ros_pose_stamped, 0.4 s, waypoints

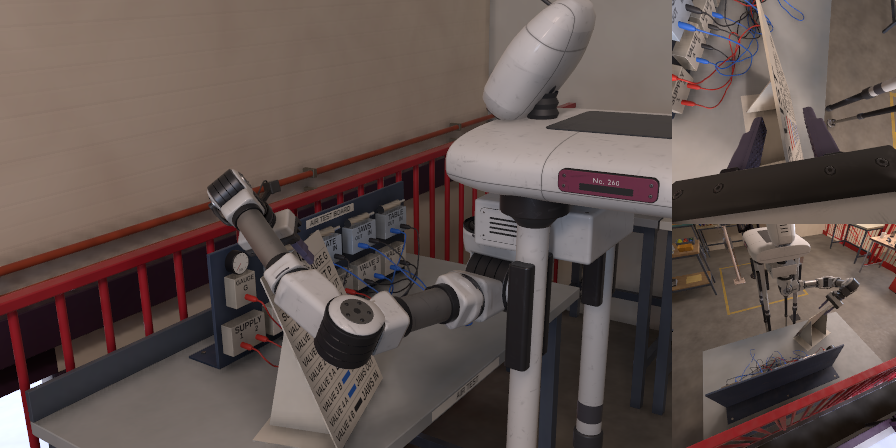R 608 139 319, -9 -64 -76, -88 -31 37, 45. Base. Camera -363 1198 824, 61 -74 -29, -78 -62 -4
pose: {position: {x: 0.6075, y: 0.1393, z: 0.3193}, orientation: {x: 0.798, y: -0.493, z: 0.140, w: 0.315}}
gripper: {position: 0.0450}
base: {forward: 0.0000, left: 0.0000, turn_left: 0.000}

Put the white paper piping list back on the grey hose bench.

pose: {position: {x: 0.6142, y: 0.1408, z: 0.3363}, orientation: {x: 0.799, y: -0.492, z: 0.139, w: 0.315}}
base: {forward: 0.0001, left: 0.0005, turn_left: 0.000}
